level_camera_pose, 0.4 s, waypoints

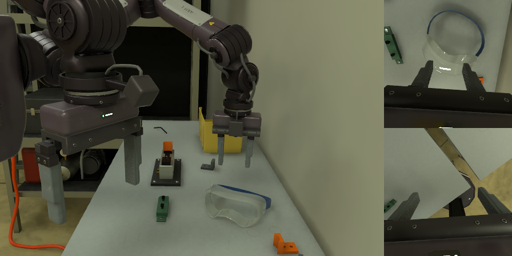R -115 206 376, 0 100 0, -57 0 -82, 110. L 111 313 741, 0 100 0, 99 0 -17, 55. Base. Camera 460, 1 30 95, 100 -2 0
R471551344500600500443500418110 L528578435500600500599500483055 B500500500

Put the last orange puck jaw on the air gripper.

L528578436500600500599500483055 B511502460
